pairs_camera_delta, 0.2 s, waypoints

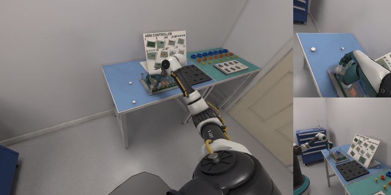R 39 -86 743, -9 68 73, -84 -44 31, 31, tips 15 24 124, 24 70 126, 6 70 125, -10 41 66, -21 39 60. Base. Head -36 40. Camera 574, 9 -68 -73

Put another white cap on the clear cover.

position x=+1 y=-4 z=-5 grip=-1 thumb thumb_x=+0 thumb_y=+0 thumb_z=+0 index index_x=+0 index_y=+0 index_z=+0 middle middle_x=+0 middle_y=+0 middle_z=+0 ring ring_x=+0 ring_y=+0 ring_z=+0 little little_x=-1 little_y=+0 little_z=+0
